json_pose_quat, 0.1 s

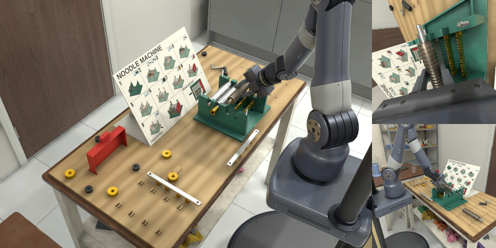R 411 -204 909, 66 -7 -74, -74 7 -67, 33. Base. Camera 46 876 1791, 35 -63 -69, -87 -50 1
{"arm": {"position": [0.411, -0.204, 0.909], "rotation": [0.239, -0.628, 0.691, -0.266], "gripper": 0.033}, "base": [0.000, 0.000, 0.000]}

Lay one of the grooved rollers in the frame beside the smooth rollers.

{"arm": {"position": [0.412, -0.203, 0.908], "rotation": [0.240, -0.628, 0.691, -0.267], "gripper": 0.000}}
